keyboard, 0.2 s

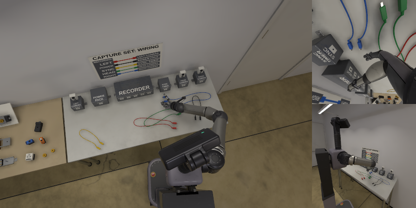R 79 1418 615, -64 11 76, -13 96 -25, 81, tips 13 -11 103, 20 89 104, 6 89 105, -9 34 56. Base. Camera 1514, 1 93 38, 100 -1 0

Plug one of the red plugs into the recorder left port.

> d33 f28 w5 k9 e14 l9
